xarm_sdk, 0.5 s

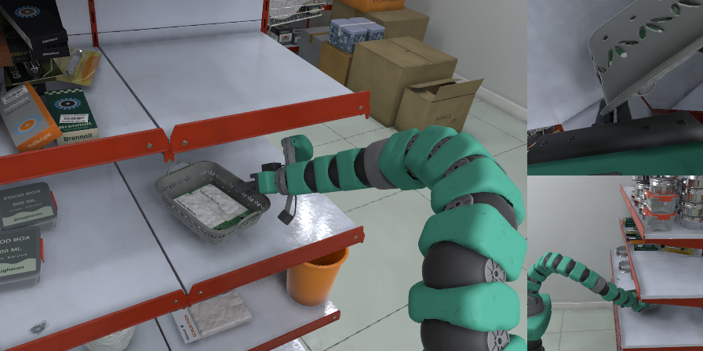R 755 -44 85, 73 44 -52, -24 88 40, 7. Camera -33 424 764, 68 -46 -57, -50 -86 9
arm.set_servo_cartesian([754.9, -43.8, 84.9, 142.7, 48.7, 165.5])
arm.set_gripper_position(53)

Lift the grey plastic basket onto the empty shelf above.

arm.set_servo_cartesian([725.8, -47.7, 103.4, 142.1, 48.7, 165.1])
arm.set_gripper_position(0)
